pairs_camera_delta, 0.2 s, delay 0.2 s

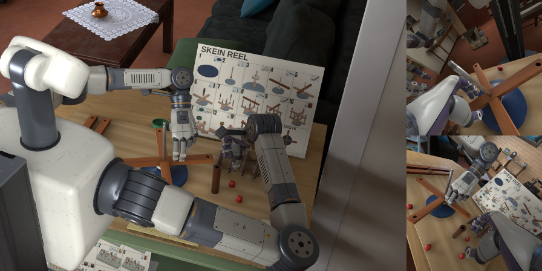R 78 69 1559, -16 79 60, -25 -62 74, 38, tips 15 20 124, 24 73 125, 7 73 125, -10 40 66, -21 39 59. L -79 51 1679, -8 78 62, -18 -62 76, 31, tips 15 -24 124, 24 -70 125, 6 -70 126, -10 -43 57, -22 -41 52. Base. Camera 1928, 6 -77 -64

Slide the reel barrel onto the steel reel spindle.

R: position x=-36 y=-5 z=+32 rotation rx=+2.4 ry=+3.8 rz=-4.4 grip=+1 thumb thumb_x=+0 thumb_y=+1 thumb_z=+0 index index_x=+0 index_y=+0 index_z=+0 middle middle_x=+0 middle_y=+0 middle_z=+0 ring ring_x=+0 ring_y=+0 ring_z=+0 little little_x=+0 little_y=+0 little_z=+0 | L: position x=-5 y=-57 z=+25 rotation rx=-1.7 ry=-8.9 rz=-9.0 grip=+4 thumb thumb_x=+0 thumb_y=+2 thumb_z=+0 index index_x=+0 index_y=-2 index_z=+0 middle middle_x=+0 middle_y=-2 middle_z=+0 ring ring_x=+0 ring_y=+1 ring_z=+7 little little_x=+0 little_y=+1 little_z=+6 | base forward=+0 left=+0 turn_left=+0.0
